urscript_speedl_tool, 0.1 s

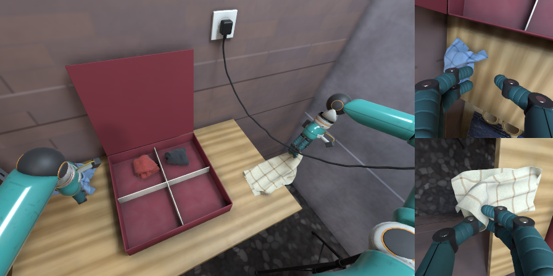R 399 614 480, -30 94 -18, -81 -35 -48, 0, tips 0 -5 146, 12 4 147, -12 5 148. L -327 559 278, -21 93 31, 54 38 -75, 30, tips 0 24 146, 12 -23 147, -12 -23 147. Base. Camera 1447, 6 75 65, 100 -8 0

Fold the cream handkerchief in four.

speedl(in_tool([-0.001, -0.048, 0.040, -0.40, -0.07, -0.02]), a=5) # right
rq_move(255) # right
set_thumb([0.000, 0.000, 0.000]) # right
set_index([0.000, 0.000, 0.000]) # right
set_middle([0.000, 0.000, 0.000]) # right
speedl(in_tool([0.000, 0.000, 0.000, 0.00, 0.00, 0.00]), a=5) # left
rq_move(195) # left
set_thumb([0.000, 0.000, 0.000]) # left
set_index([0.000, 0.000, 0.000]) # left
set_middle([0.000, 0.000, 0.000]) # left
set_base([0.000, 0.000, 0.00])
